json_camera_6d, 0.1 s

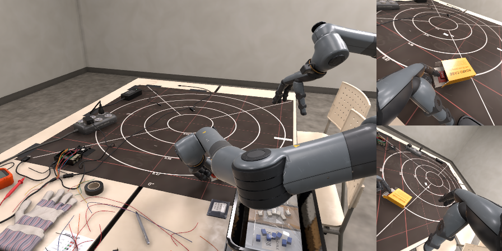R 339 -67 964, 0 91 42, -45 -37 81, 96, tips 17 -13 122, 29 106 124, 6 107 125, -18 107 121. L 97 178 1009, 69 64 35, 45 1 -89, 71, tips 17 13 122, 29 -106 123, 6 -44 75, -13 -41 67. Camera 619, 0 -91 -42
{"right": {"position": [0.339, -0.067, 0.964], "rotation": [-0.894, 0.189, -0.407, -0.448, -0.374, 0.812], "gripper": 0.096, "thumb": [0.017, -0.013, 0.122], "index": [0.029, 0.106, 0.124], "middle": [0.006, 0.107, 0.125], "ring": [-0.018, 0.107, 0.121]}, "left": {"position": [0.097, 0.178, 1.009], "rotation": [0.573, -0.771, 0.278, 0.448, 0.011, -0.894], "gripper": 0.071, "thumb": [0.017, 0.013, 0.122], "index": [0.029, -0.106, 0.123], "middle": [0.006, -0.044, 0.075], "ring": [-0.013, -0.041, 0.067]}}

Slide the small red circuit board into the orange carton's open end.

{"right": {"position": [0.339, -0.067, 0.964], "rotation": [-0.894, 0.189, -0.407, -0.448, -0.374, 0.812], "gripper": 0.096, "thumb": [0.017, -0.013, 0.122], "index": [0.029, 0.106, 0.124], "middle": [0.006, 0.107, 0.125], "ring": [-0.018, 0.107, 0.121]}, "left": {"position": [0.102, 0.174, 1.013], "rotation": [0.529, -0.798, 0.290, 0.407, -0.061, -0.911], "gripper": 0.071, "thumb": [0.017, 0.013, 0.122], "index": [0.029, -0.106, 0.123], "middle": [0.006, -0.044, 0.075], "ring": [-0.013, -0.041, 0.067]}}
